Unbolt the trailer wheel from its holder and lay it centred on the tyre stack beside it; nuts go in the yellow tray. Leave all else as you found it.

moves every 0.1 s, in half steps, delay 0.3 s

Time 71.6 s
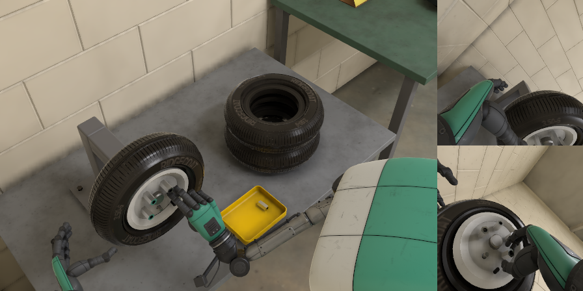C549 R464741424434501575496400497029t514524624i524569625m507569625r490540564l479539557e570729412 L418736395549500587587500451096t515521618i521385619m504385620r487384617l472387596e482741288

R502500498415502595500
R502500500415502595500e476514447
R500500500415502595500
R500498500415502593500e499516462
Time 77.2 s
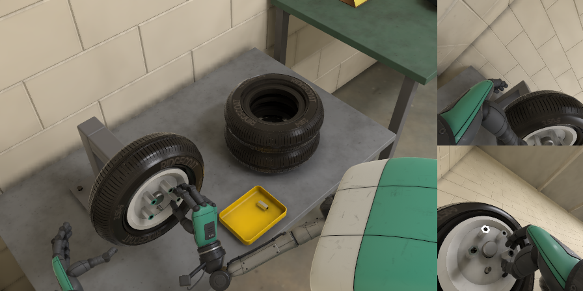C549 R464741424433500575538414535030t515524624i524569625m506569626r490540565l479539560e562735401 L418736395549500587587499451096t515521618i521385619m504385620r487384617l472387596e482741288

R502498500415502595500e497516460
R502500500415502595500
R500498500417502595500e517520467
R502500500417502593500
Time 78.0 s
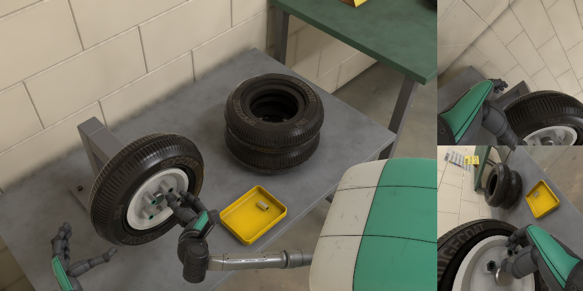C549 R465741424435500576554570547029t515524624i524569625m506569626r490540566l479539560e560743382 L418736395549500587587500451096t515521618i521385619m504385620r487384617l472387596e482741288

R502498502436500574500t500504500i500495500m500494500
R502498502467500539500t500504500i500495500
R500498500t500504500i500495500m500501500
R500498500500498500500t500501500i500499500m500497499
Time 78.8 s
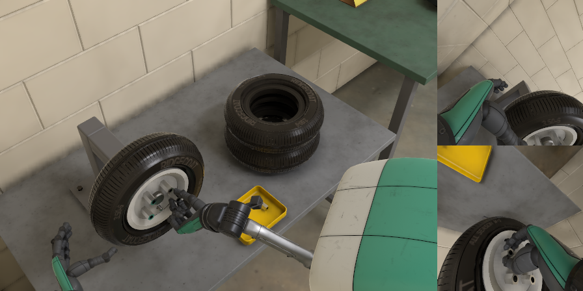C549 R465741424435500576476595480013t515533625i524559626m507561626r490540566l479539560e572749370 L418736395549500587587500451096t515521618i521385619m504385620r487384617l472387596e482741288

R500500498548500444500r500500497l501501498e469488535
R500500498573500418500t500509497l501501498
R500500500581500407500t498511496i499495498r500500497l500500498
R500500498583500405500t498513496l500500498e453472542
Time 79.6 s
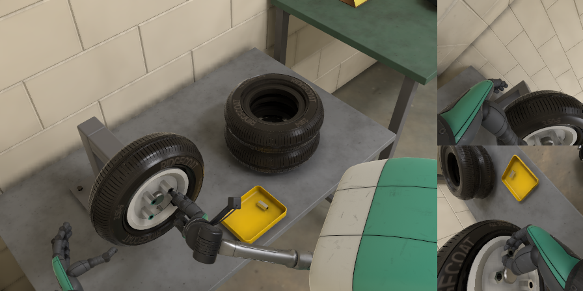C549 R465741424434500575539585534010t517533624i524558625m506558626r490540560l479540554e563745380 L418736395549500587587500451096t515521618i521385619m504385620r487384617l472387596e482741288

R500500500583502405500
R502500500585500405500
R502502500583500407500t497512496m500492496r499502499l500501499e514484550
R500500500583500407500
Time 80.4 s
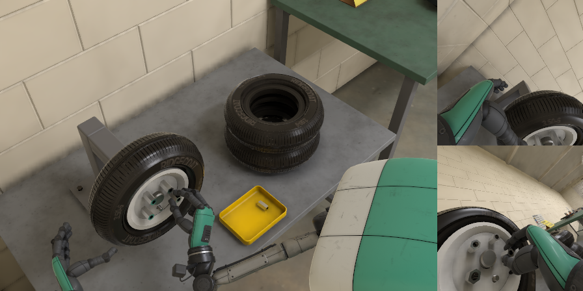C549 R465741423435500576555432548009t516534624i524558625m506559626r490543556l478542551e559736397 L418736395549500587587499451096t515521618i521385619m504385620r487384617l472387596e482741288

R502500500581498405500e563438582
R502500500581498405500
R500500500581498405500e560424570
R500500500581498407500
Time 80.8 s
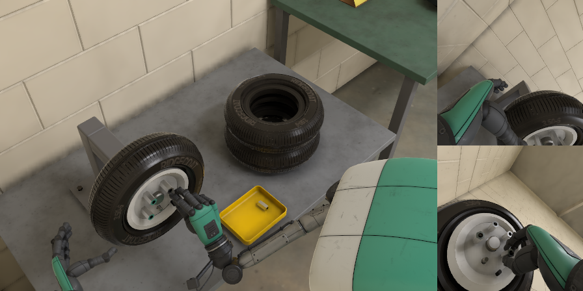C549 R465741423435500576495400496009t516534624i524557624m506559626r490543555l478542551e570729413 L418736395549500587587500451096t515521618i521385619m504385620r487384617l472387596e482741288

R502500500579498407500e546424549
R502500498566496424500t498507498i499498499m500495498
R502500498537496455500t500501500i500499500m500499500
R500500498511498482500t500499500i500501500m500501500
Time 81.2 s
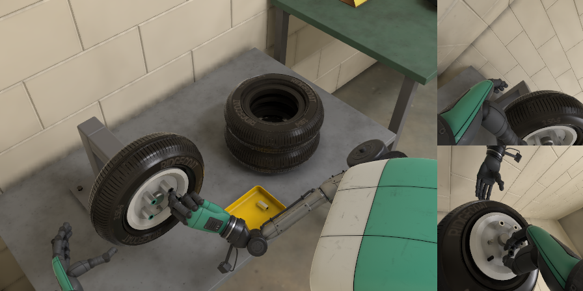C549 R465742423436500577438441448009t515534624i524557624m506559626r490543555l478542551e582715426 L419736395549500587587500451096t515521618i521385619m504385620r487384617l472387596e482741288

R500498498502500494500t500499500i500502500m500501500
R500498498486500514500t500498500i500503500m500502500
R498498500458500549500t500497500i500503500e487538482
R498500500432500578500t500492500i500507500m500508499r500499502l500499501
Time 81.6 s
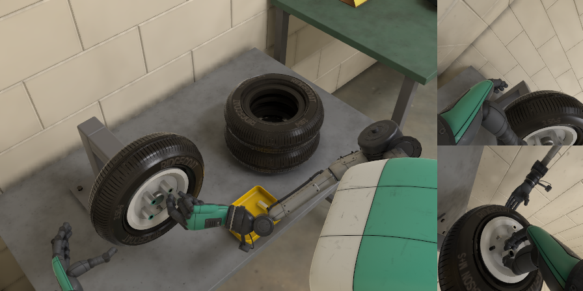C549 R465742423435500576425485436012t515533624i524558625m506561626r490543555l478542551e586706431 L418736395549500587587500451096t515521618i521385619m504385620r487384617l472387596e482741288

R500498498421500593500t500494500i500507501r500498506l501497503e454574453
R500498498417500597500i500506501r500498504l501498506
R500496498417500597500m500501500r501497504l501499504e436574430
R500496500417502597500r501498504l500500502
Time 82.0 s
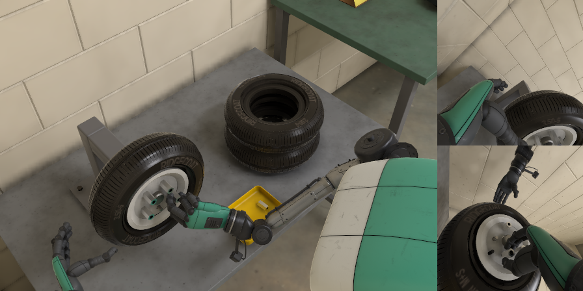C549 R465742424435500576434450444019t515529624i524562625m506564626r490543556l478542551e583713428 L419736395549500587587500451096t515521618i521385619m504385620r487384617l472387596e482741288

R500494500417502597500i500501500m499503501l500500502e433558416
R502500498415502597500m500501500r500500502
R500498498415502597500r499500502e441538418
R502500498415502595500l500500502
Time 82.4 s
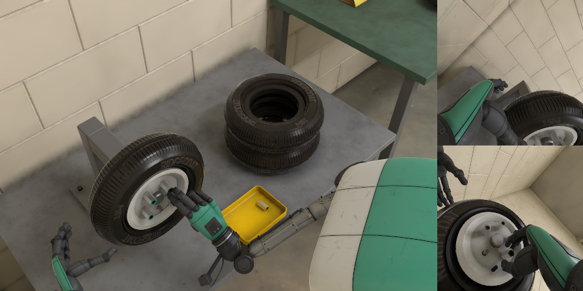C549 R465741424434500575488401490028t515525624i524568626m507568625r491539562l478540556e572727415 L418736395549500587587500451096t515521618i521385619m504385620r487384617l472387596e482741288

R500498498415502595500e460520433
R502500500415502595500r500501501
R500498500415502595500e482516449
R500500500415502595500l501499501
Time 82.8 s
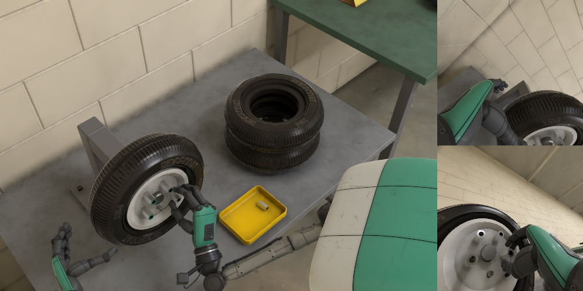C549 R465741423434500575550425544029t515525624i524569626m506569625r490539565l478540558e561736399 L418736395549500587587499451096t515521618i521385619m504385620r487384617l472387596e482741288

R500498500415502595500e505518464
R502500500415500593500
R502498500417500593500e527522469
R500498500417500595500t500504500i500495500m500495500
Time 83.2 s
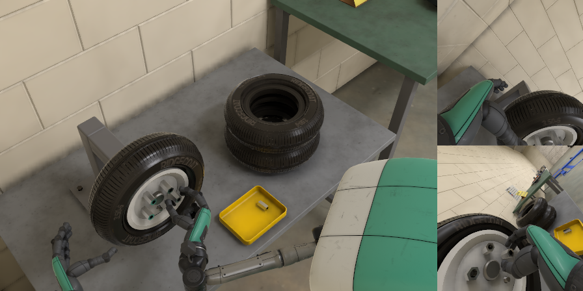C549 R465741423434499575575505566029t515525624i524569626m506569625r490540566l478539559e557740388 L418736395549500587587500451096t515521618i521385619m504385620r487384617l472387596e482741288

R500498500417500595500t500505500e541526465
R502500500417500593500i500494500m500495500
R500498500417500593500t500504500i500494500m500495500e553526458
R500496500431500580500t500504500i500494500m500495500
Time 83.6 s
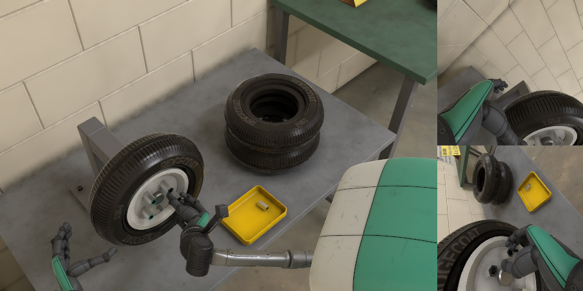C549 R465741423435500576544581538027t515526624i524568626m507568625r490540566l479539560e562744381 L418736395549500587587500451096t515521618i521385619m504385620r487384617l472387596e482741288

R502496500462500547500i500494500m500495500
Rt500504500i500499500m500495500
Rt500502499i499497499m500498499
Rt501507498i499494498m499496498r500500498l500501498
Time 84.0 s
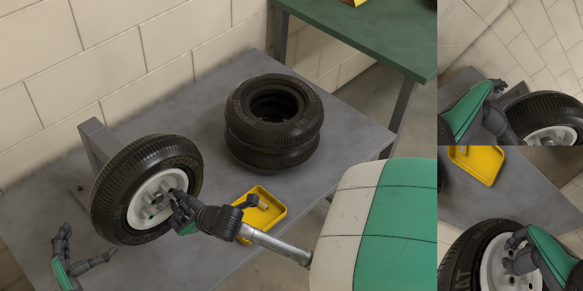C549 R465741424435501576483597485015t515531624i524560626m506561625r490540566l479539560e571749372 L418736395549500587587500451096t515521618i521385619m504385620r487384617l472387596e482741288

R500500500512498486500t501509497i499493497m499496497r500500497l501500497
R500502498540498453500t501510498i499493498m500495498l501500497
R500502498568500424500t501510497r500500497l501500497e457480543
R500500498579500409500t501511497i498493498r500500497
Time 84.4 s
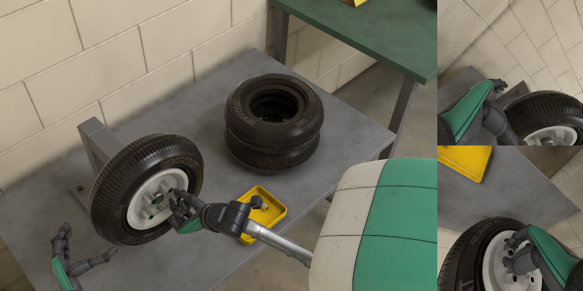C549 R465741424435500576477595480012t515532624i524559626m506560626r490540566l479539559e572749371 L418736395549500587587499451096t515521618i521385619m504385620r487384617l472387596e482741288

R500500500581500407500t500513496i498492497l500500498
R502500500581500407500t500514496i498491497m499496498r500500497l500500498e457474539
R502500500581500407500l500500498
R500500500581502407500m500495498r500501497l500501498e469474537
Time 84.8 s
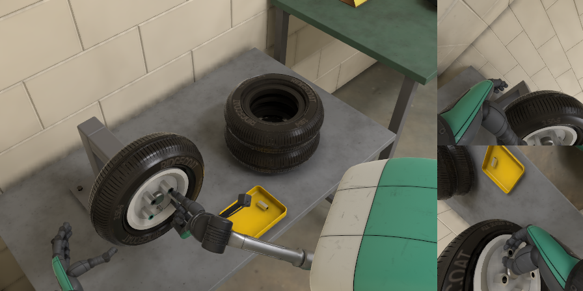C549 R465741423434500575520596518011t516533624i524559626m506558625r490540562l479539556e566746378 L418736395549500587587500451096t515521618i521385619m504385620r487384617l472387596e482741288

R500500498581502407500t501514495m500496498l500501498
R502500500581500409500
R502500500581500409500r500501499l500501499e499482540
R502500500581500409500
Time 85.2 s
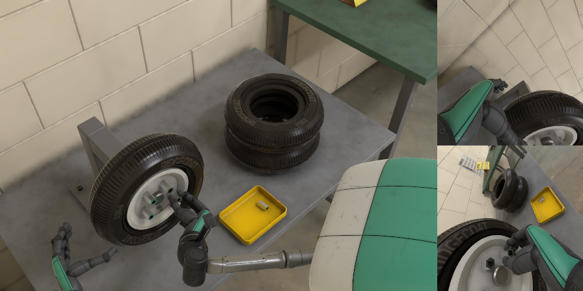C549 R465741423434500575569542560010t515533624i524559626m506558625r490540559l479540553e558741385 L418736395549500587587499451096t515521618i521385619m504385620r487384617l472387596e482741288

R500500500581500409500
R500500500579500409500t501513496r499501499l500501499
R500500500579500409500
R502500500579500407500
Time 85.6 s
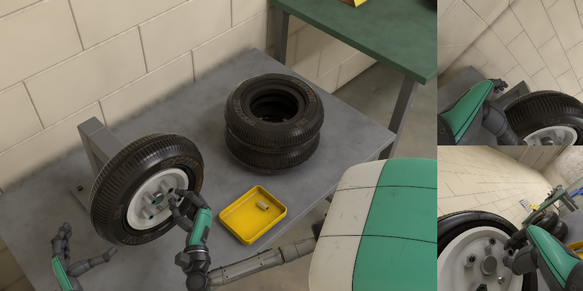C549 R465741423435500576569458559010t515533624i524559626m506558625r490541557l478541552e557737393 L418736395549500587587499451096t515521618i521385619m504385620r487384617l472387596e482741288

R500500500581498407500
R500500500581498407500
R500500500579498409500e565440578
R502500498579498409500
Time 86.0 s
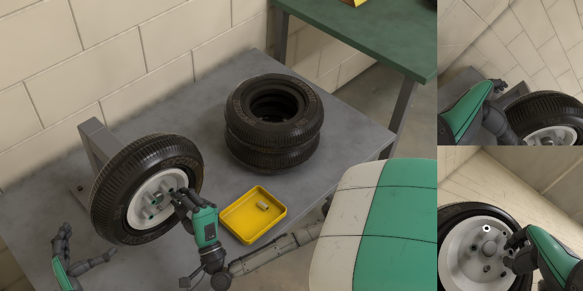C549 R465741423435500576521404518010t515533624i524559626m506558625r490542556l478542551e566734405 L418736395549500587587500451096t515521618i521385619m504385620r487384617l472387596e482741288

R502500496579498407500e560426566
R504500496579498405500
R508500492567498420500
R515500481539496455500e529462523
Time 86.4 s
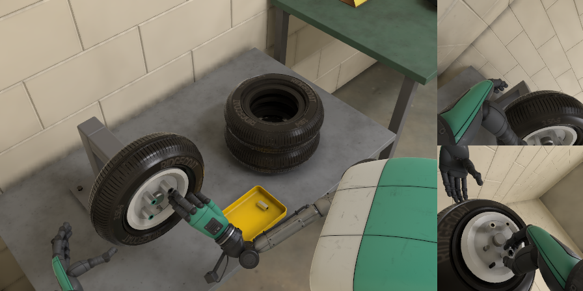C549 R465742423435500576458416464010t515533624i524559626m506558625r490542556l478542551e579723420 L418736395549500587587500451096t515521618i521385619m504385620r487384617l472387596e482741288

R525500469
R535500461496498498500t502511497m500496499r500501499
R545508467482502505500t502509498i498492497m500497499
R560526494457508517500
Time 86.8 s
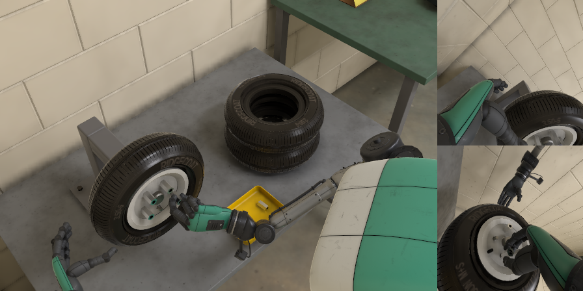C549 R467742422435499576427471438010t514534624i524559626m506558625r490542556l478542551e588712428 L418736395549500587587500451096t515521618i521385619m504385620r487384617l472387596e482741288

R569542524433514530500t502510497r500501500
R570554548419522537500t502512496m500497499e536522485
R566556558417530541500t502514496i498491497m500496499e525522483
R564558562417536541500e519524481
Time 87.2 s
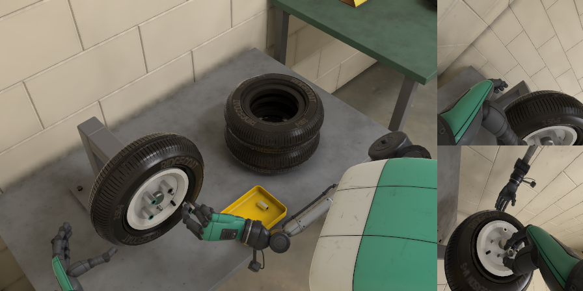C549 R476744416436507577428460443011t514533624i524558626m506558625r490543555l478542551e594713427 L418736395549500587587500451096t515521618i521385619m504385620r487384617l472387596e482741288

R564558562417542541500m500496498e519526479
R564560564419550539500e515526479
R564560564423556536500e511526480
R564558562427560536500e507522482
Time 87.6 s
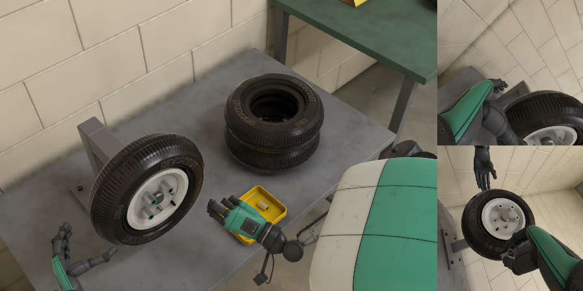C549 R490757427445535576438422491010t515533624i524559626m506558625r490543556l478542551e600718424 L418736395549500587587500451096t515521618i521385619m504385620r487384617l472387596e482741288

R560556558433562532500
R554550554441560526500
R543544545451552520500
R533532533464540515500
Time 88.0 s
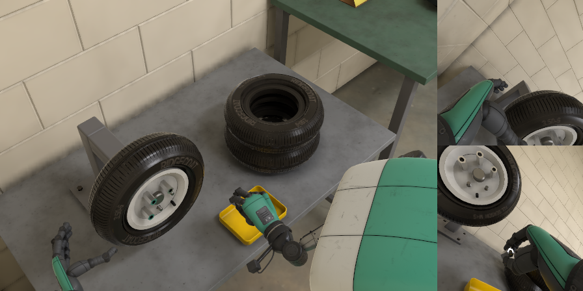C549 R504770439458561567469421553010t515533624i524559626m506558625r490543556l478542551e603722420 L418736395549500587587500451096t515521618i521385619m504385620r487384617l472387596e482741288

R521518521476526509500
R510508510488514504500t502510497i499492497m500498499
Rt502509497
hold
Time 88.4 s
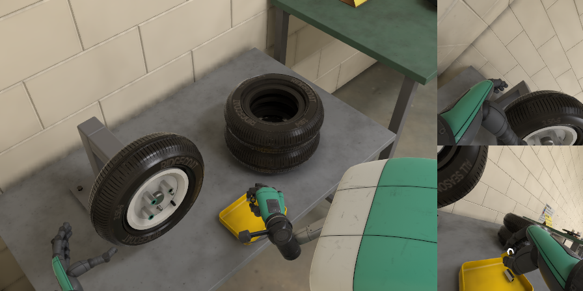C549 R514779448468577556505442582010t515533624i524559626m506558625r490543556l478542551e604725418 L418736395549500587587500451096t515521618i521385619m504385620r487384617l472387596e482741288

hold
hold
hold
hold
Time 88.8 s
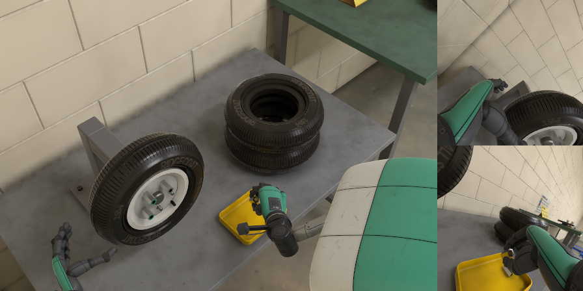C549 R515781449470579554511447584010t515533624i524558626m506558625r490543556l478542551e604725418 L418736395549500587587500451096t515521618i521385619m504385620r487384617l472387596e482741288

R498498502
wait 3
R496514502498500498500
R492530506
R488546510496500498500
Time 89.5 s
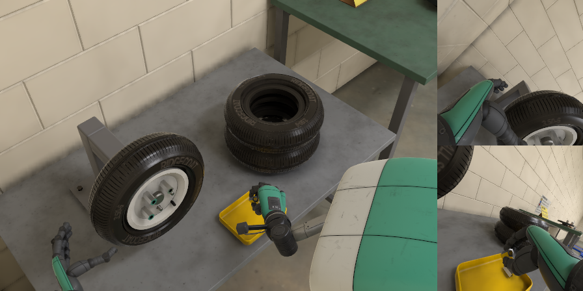C549 R515781450470579554511447584011t515533624i524558626m506558625r490543556l478542551e604725418 L418736395549500587587500451096t515521618i521385619m504385620r487384617l472387596e482741288

R484554511494500496500
R484556511494500496500e472514491
R486548510496498498500t502508498i499494498m500499500
R490536508496500498500t501503499i500498499
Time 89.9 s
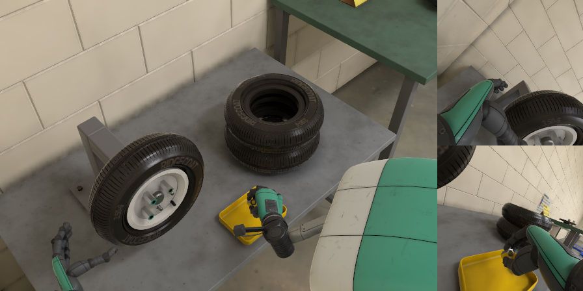C549 R513788451471580552511449585011t515533624i524558626m506558625r490543556l478542551e602727416 L418736395549500587587500451096t515521618i521385619m504385620r487384617l472387596e482741288

R494524504t500499500i500501500m500501500e492514488
R496512502i500501500
Rt500498500i499502500m500502500
Rt500498500i500502500m500503500
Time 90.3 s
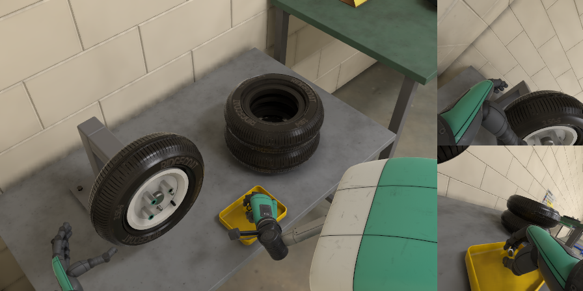C549 R510797453473583549510451587012t515532624i525559626m506559625r490543556l478542551e596730414 L418736395549500587587499451096t515521618i521385619m504385620r487384617l472387596e482741288

Rt500494500i500507500m500507500r500499501l500499501
Rt500493500i500509500m500509500r500499502
Rt500495500r500498506l501498505
Rr500499504l501499503
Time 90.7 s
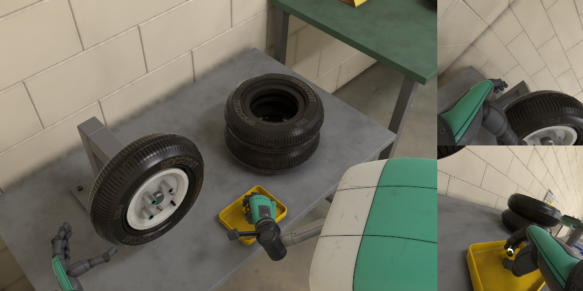C549 R510798453473583549510451587017t514530624i524561626m506561625r490543556l478542551e596732413 L418736395549500587587500451096t515521618i521385619m504385620r487384617l472387596e482741288

Rt501499500r500499506l501499506
R502492498500502502500r500499505
R506472492498508506500t501499501l500499504e514506492
R510450488498518514500e520510485
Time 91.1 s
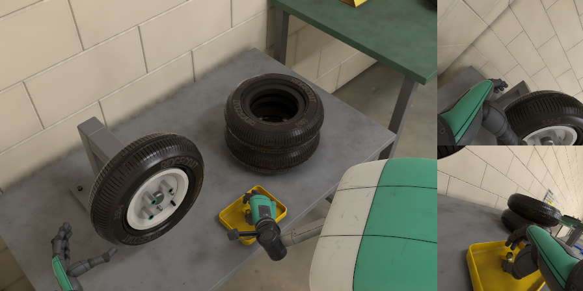C549 R510798453473583549510451587030t514524624i524570626m506569625r490541561l478540555e596732413 L418736395549500587587500451096t515521618i521385619m504385620r487384617l472387596e482741288

R511432480499526522500r500500501e519516479
R499422468499534532500e505532460
R474418453500546548500e473562421
R450420438500556564500e436580380
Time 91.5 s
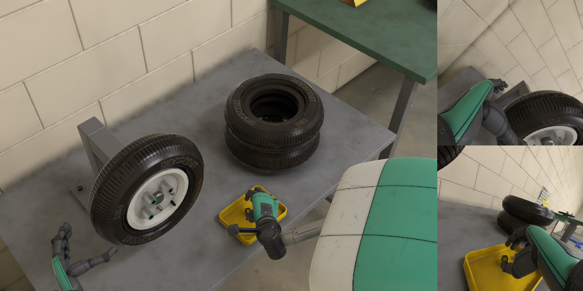C549 R512791452472581551520453586031t515523625i524570626m506569625r490540565l478539559e598732412 L418736395549500587587500451096t515521618i521385619m504385620r487384617l472387596e482741288

R430430428496560576500e403574359
R419438423495560584500e388544384
R413442421491554590500t500500499e389516414
R411440421489546592500e402500427
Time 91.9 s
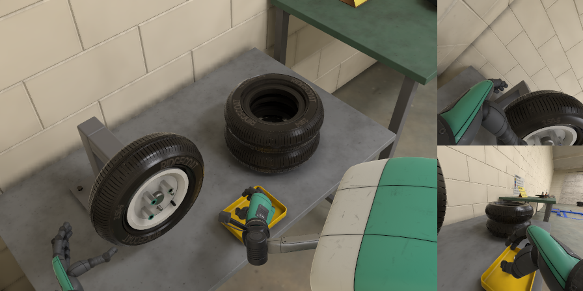C549 R505775442462570561561469573031t515523625i524570626m506570625r490540566l478539559e594743398 L419736395549500587587500451096t515521618i521385619m504385620r487384617l472387596e482741288

R411440423483538597500e416492441
R411440423479532599500e431484478
R411440423475524601500e446478514
R414442425473518601500e459478529
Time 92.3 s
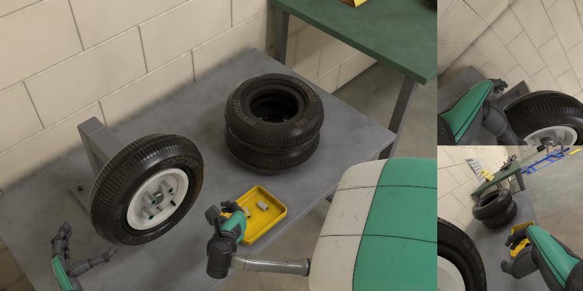C549 R487762427449546573586523546031t515524624i524570626m506570625r490540566l478539559e573748378 L418736395549500587587500451096t515521618i521385619m504385620r487384617l472387596e482741288

R414442427469510603500e471482525
R416448439467504599500e483488517
R423462468463500585500e495494516
R436478502462498567500e502498514
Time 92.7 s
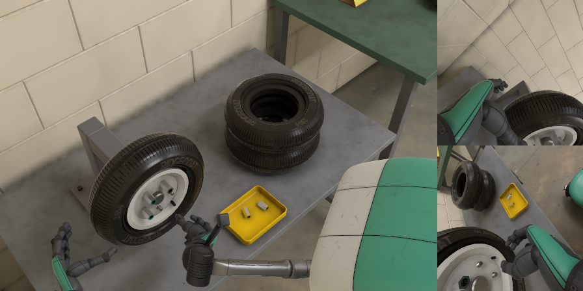C549 R468749411439518577554581524031t515523624i524570626m506570625r490540566l478539559e561744377 L418736395549500587587500451096t515521618i521385619m504385620r487384617l472387596e482741288

R453490526468496549500e506502514
R467496531475496535500e508502510
R479500527483498523500e508502508
R489500518488498514500
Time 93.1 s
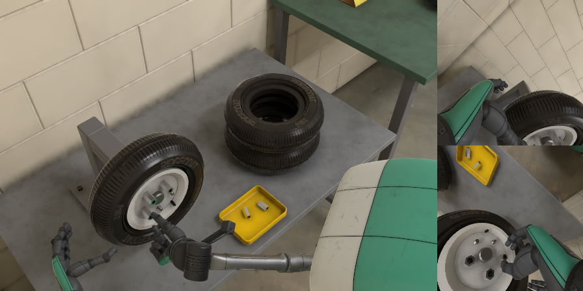C549 R453741407436501577501600500031t515523624i524570626m506570625r490540566l478539559e557742379 L418736394549500587587500451096t515521618i521385619m504385620r487384617l472387596e482741288

R494500510
hold
R500500502
R502500502500500500500
